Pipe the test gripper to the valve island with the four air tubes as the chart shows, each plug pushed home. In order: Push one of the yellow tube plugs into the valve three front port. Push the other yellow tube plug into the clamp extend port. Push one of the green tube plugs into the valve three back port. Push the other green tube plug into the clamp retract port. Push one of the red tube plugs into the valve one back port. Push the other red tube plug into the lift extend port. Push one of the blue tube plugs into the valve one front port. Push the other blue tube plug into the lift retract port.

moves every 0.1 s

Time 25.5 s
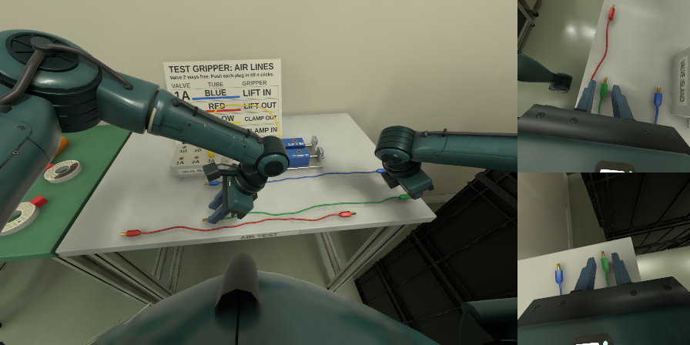C545 R604602332564576508513500401029e622535282 L471602316436576492488500599029e442522307 E496545

R499506501 L499504501
R500510502500499500500 L499508502
R500513502 L499510503500499500500
R500513501 L500510502
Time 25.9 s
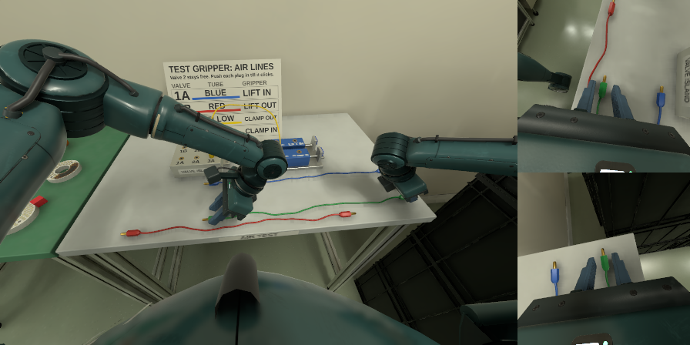C545 R603607333564577509514500401029e621536283 L470606317436576492487500599029e442524307 E496545

R500511500 L500509501
R500507500 L500507500
R499504500 L500505500
hold
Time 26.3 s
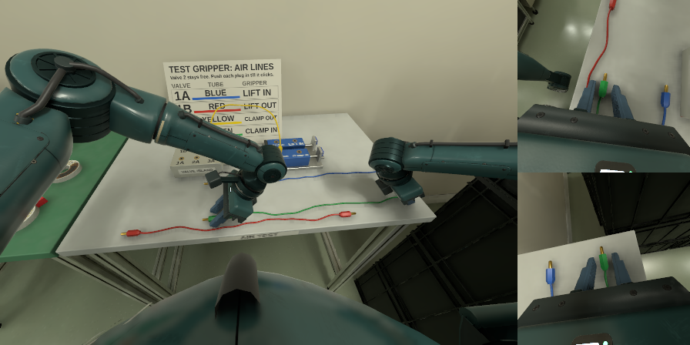C545 R604609333564576509513500401029e621537284 L470609317436576492487500599029e443527308 E496545

hold
R499502500500500501470 L500500500500500500471
hold
R499502502
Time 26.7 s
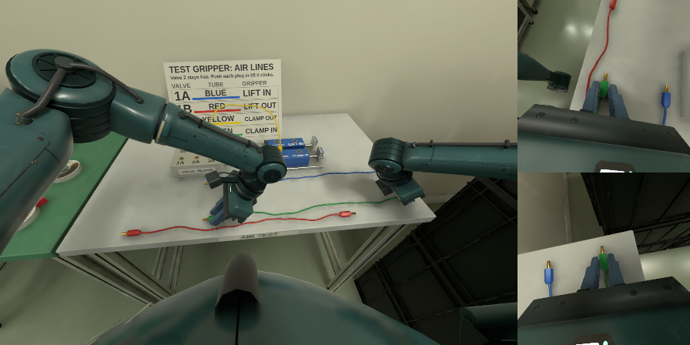C545 R603609333564576508513500401014e621537284 L470609317436576492487499599015e443527308 E496545

hold
R500502502
hold
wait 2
R499498501500501501500 L500497501500499499500
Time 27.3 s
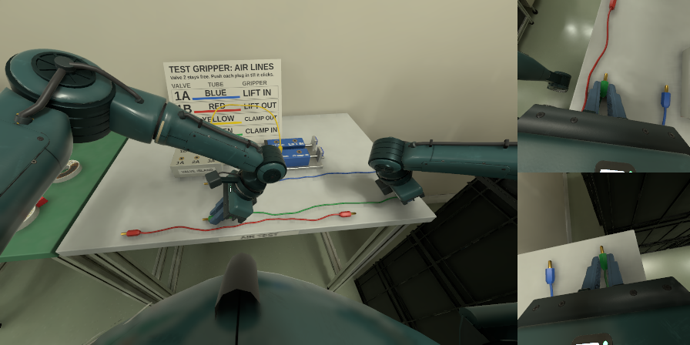C545 R603609333564577508513500401013e621537284 L470608317436577492487500599013e443527308 E496545

R498493501500503503500 L500492501500497498500e495492498
R496484501500506505500 L500484502501494496500e490488497
R494477501500510506500 L500477503502492494500e484485496
R491470503500513507500 L499472505502490492500e480481494
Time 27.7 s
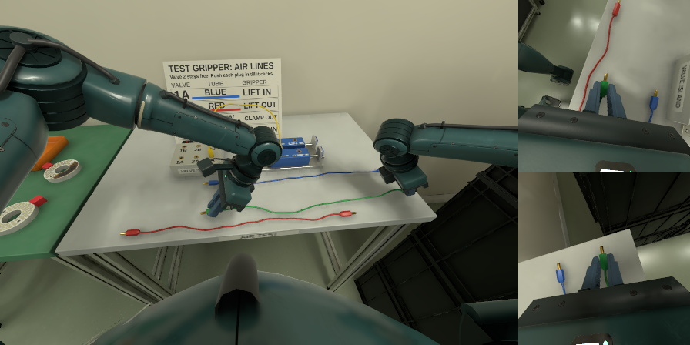C545 R601601333558581501501500400013e621535283 L470600318443581487477499597013e438521307 E496545

R488467505500514509500 L499470508502489491500
R484467508501513512500e496485503 L498468513503489489500
R480467512502511513500e495487505 L497468519504490488500
R476468516503510514500e494489506 L497469526506491487500
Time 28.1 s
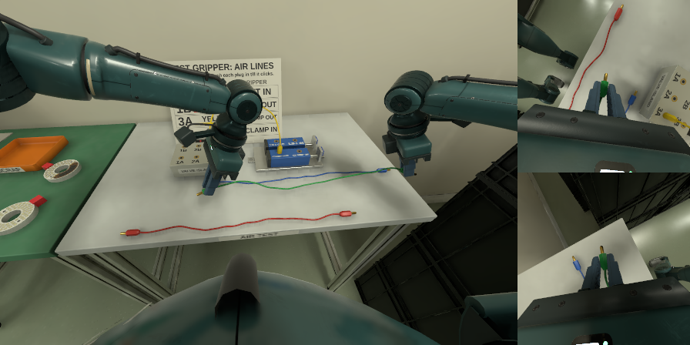C545 R594586338543590493483501401013e620530285 L469587324460590484462499592013e428514303 E496545

R474470519503509516500 L497470531507491485500
R472471521504508517500 L496470534507492484500
R470472521504507518500 L495472535508493484500
R469478520504505518500 L496478533508495484500
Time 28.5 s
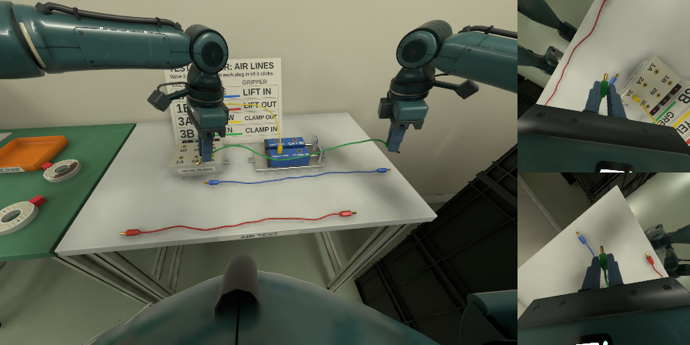C545 R581574347517598495471500404013e616526288 L467574339484598491451500587013e417511299 E496545

R468484520505503518500 L496483532508497484500e481501493
R466491519505500518500 L496490531509499484500e481504493
R464496517505498518500 L496495530510501483500e480509494
R464498517505497518500 L496498529509503483500
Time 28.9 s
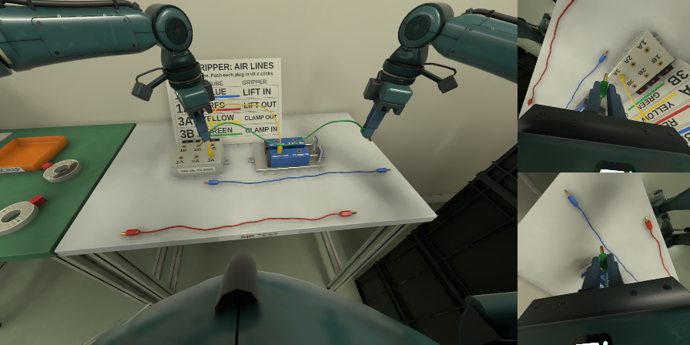C545 R566570354491600502472499404013e613526292 L466570352509600504451501587013e409513296 E496545

R464498517506497519500 L496498530509503483500
R464499517506497519500e496506506 L496498529510503483500
R465499517505497519500 L496498528510503483500
R466500516505497518500 L496499527509502483500
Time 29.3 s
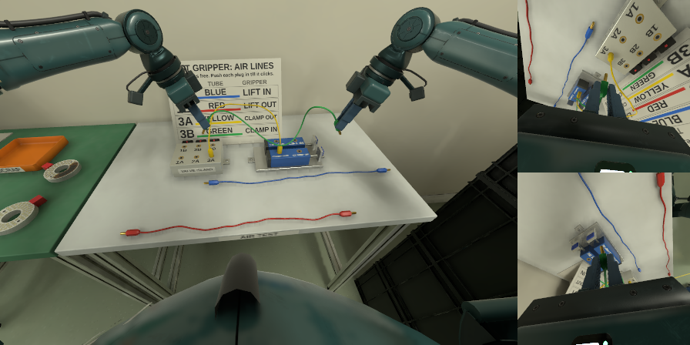C545 R551570362463593508476499403013e611529295 L464570364534593516456501590013e402521294 E496545

R467503515505497518500 L496502526508502484500
R471508512505497517500 L496508523508503484500
R476514510504497517500 L497514519508503484500
R481521508504498516500 L497521515507502485500e491527497
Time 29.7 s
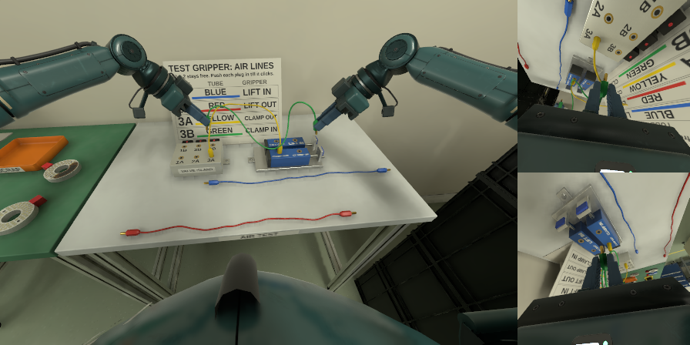C545 R539574367441580511481499402013e610536297 L463575373555580524460501592013e398532294 E496545

R484526507503498515500e502514499 L497525512507502486500e492527496
R487524506503497513500 L497525510506502488500
R489520505503498511500e498522501 L498522508505502489500
R493516502502499508500e498522501 L499516505503501492500
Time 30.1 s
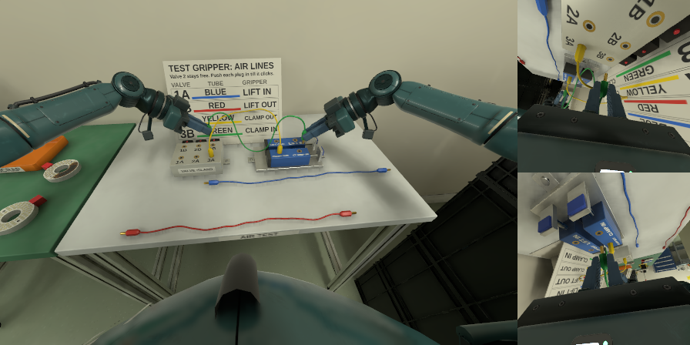C545 R533584369427567512484500401013e610544297 L462585377569567527463500593013e395544292 E496545

R496510501501499505500 L499509503502501496500
R498504501 L499503501
R499502500500500501500 L500502500500500499500
hold
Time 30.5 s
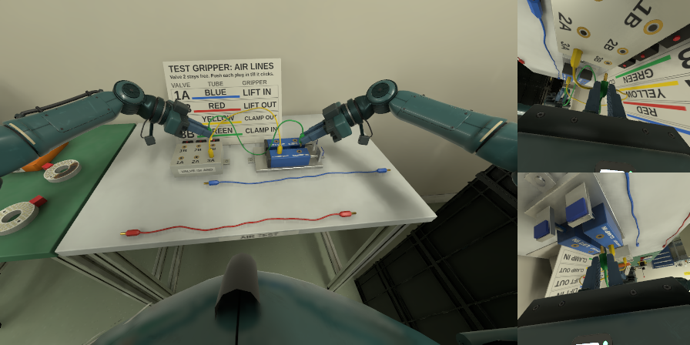C545 R532586369424564512484500401013e609548297 L462587378571564528464500593013e395547292 E496545

L500500500500500500500
hold
hold
R500505500 L501506500
R499510499 L501512499
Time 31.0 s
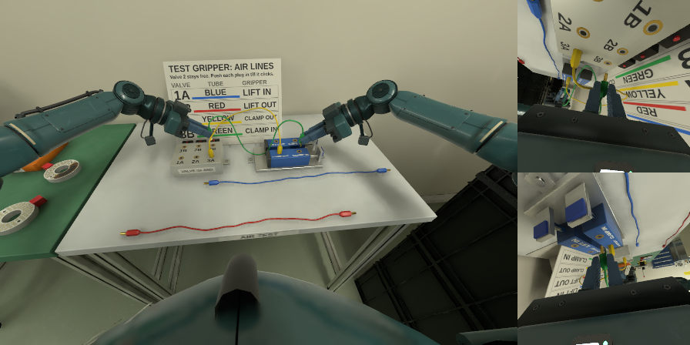C545 R532587369424564512484500401013e609548297 L462588378571564528464500593013e395547292 E496545

R499511499 L501512499
R499508500 L500508500
R500506500 L500506500
R500505500 L500505500
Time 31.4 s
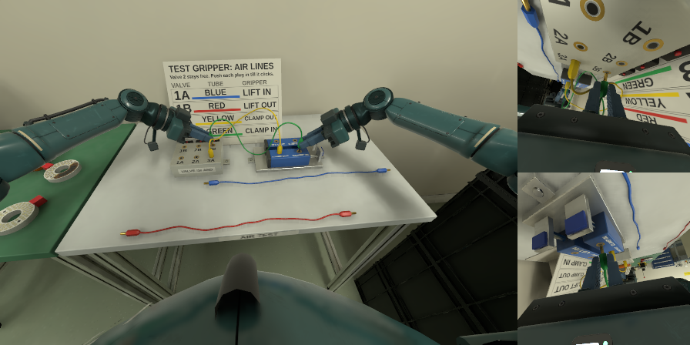C545 R532591369424564512485500401013e609550296 L462592377571564528464500593013e396550292 E496545

R500504500 L500504500
R500504500 L500503500
L500502500
hold
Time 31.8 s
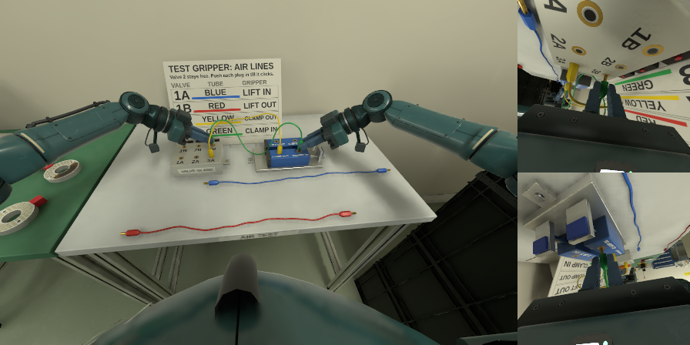C545 R532592369424564512484500401013e609551296 L462593378571564528464500593013e396550292 E496545

hold
R500502499 L500502500
R500505500 L499505500
R501510500 L499508499
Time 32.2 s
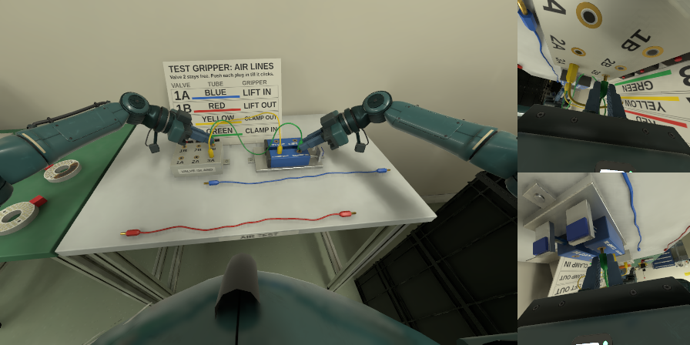C545 R532593369424564512484501401013e609551296 L462593378572564528464500593013e396551292 E496545

R501513499 L499512499
R501515499 L498516499
R502516499 L498515498
R502519498 L498517498
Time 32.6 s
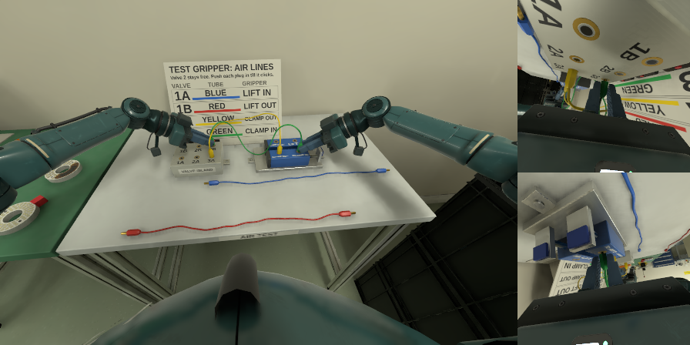C545 R532595370423562513484502401013e609553297 L462595378573562529463499593013e396553292 E496545

L498517498
L498517498
R502515498
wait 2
R501508499 L499507499
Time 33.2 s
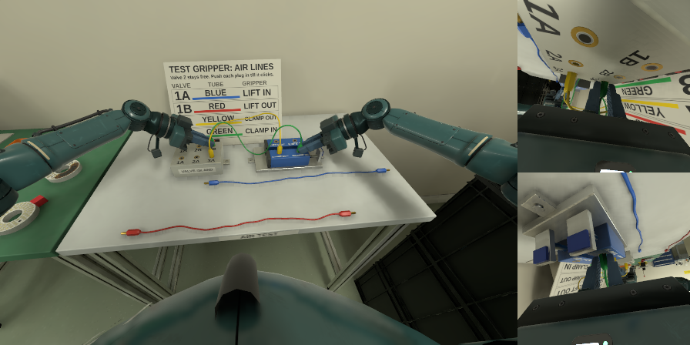C545 R532595370423562514484502401013e609554296 L462596378573562530463499593013e396554292 E496545

R501503499497499497516 L499502500497501503516
R500501499 L499501500
hold
hold
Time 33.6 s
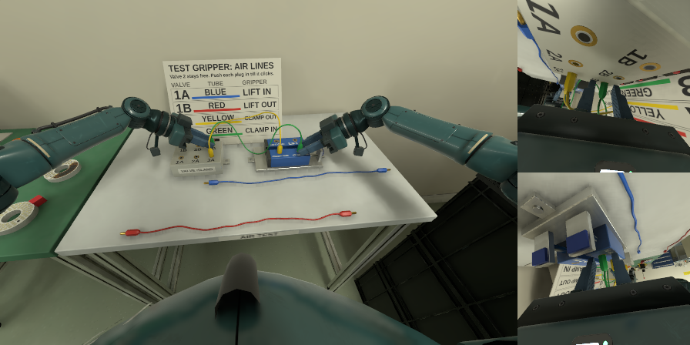C545 R532595369424564511485500401029e609553296 L462596377572564527464500593029e396552292 E496545

R501499501 L500499500
R503497501 L498497499
R506494500e503493499 L495494498
R510489498 L491489496e492492495
